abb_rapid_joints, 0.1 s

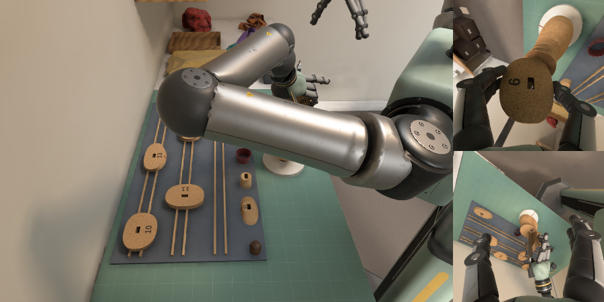R joints 167 35 -123 118 -81 60 -9, 369 -200 1254, -2 0 -100, -98 22 2, 126, tips 0 -76 145, 23 74 147, 0 74 147, -23 103 129. L joints 109 38 -94 131 -49 10 54, 391 -47 1073, 1 -60 -80, 75 54 -39, 78, tips 0 48 145, 23 -44 147, 0 -48 146, -23 -103 129. Torso joints 721. Base. Camera 85 694 1575, 45 -59 -67, -80 -60 0
T_ROB_R: MoveAbsJ [166.5,35.0,-123.4,118.4,-81.5,60.1,-8.5], vmax, fine, tool0;
T_ROB_R: g_MoveTo 126.1;
T_ROB_R: Set_thumb [0.0,-76.0,144.7];
T_ROB_R: Set_index [23.0,74.1,146.9];
T_ROB_R: Set_middle [0.0,74.3,146.6];
T_ROB_R: Set_ring [-23.0,102.6,129.2];
T_ROB_L: MoveAbsJ [108.7,37.7,-93.7,130.6,-48.6,10.3,53.9], vmax, fine, tool0;
T_ROB_L: g_MoveTo 77.7;
T_ROB_L: Set_thumb [0.0,47.8,144.9];
T_ROB_L: Set_index [23.0,-43.6,146.5];
T_ROB_L: Set_middle [0.0,-47.6,146.2];
T_ROB_L: Set_ring [-23.0,-102.7,128.6];
Set_torso [721.4];
Set_base [0.0,0.0,0.0];

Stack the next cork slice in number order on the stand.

T_ROB_R: Set_thumb [0.0,-76.0,144.6];
T_ROB_R: Set_index [23.0,73.4,147.2];
T_ROB_R: Set_middle [0.0,74.4,146.8];
T_ROB_R: Set_ring [-23.0,102.0,128.9];
T_ROB_L: g_MoveTo 62.2;
T_ROB_L: Set_thumb [0.0,42.8,144.9];
T_ROB_L: Set_index [23.0,-37.6,146.5];
T_ROB_L: Set_middle [0.0,-38.6,146.2];
T_ROB_L: Set_ring [-23.0,-99.7,131.6];
Set_base [0.1,0.2,0.0];
